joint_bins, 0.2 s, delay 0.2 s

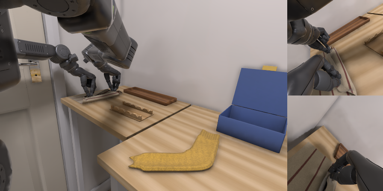R joints 68 22 -66 52 25 -91 79, 631 -317 38, -14 -10 -99, 56 -83 1, 0, tips 15 41 125, 24 51 126, 7 51 127, -10 43 58, -22 41 53. L joints 73 -16 -81 29 89 -48 -17, 555 -202 36, -14 -10 -98, -55 83 0, 0, tips 14 -37 126, 24 -47 125, 6 -49 126, -10 -42 58, -22 -41 53. Torso joints 328. Base. Camera -242 -285 273, 93 -22 -30, -22 -97 3

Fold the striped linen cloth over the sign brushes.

128 128 128 128 128 128 128 1 128 128 128 128 128 128 128 128 128 128 128 128 128 128 128 128 128 128 128 128 128 128 0 128 128 128 128 128 128 128 128 128 128 128 128 128 128 128 128 128 128 128
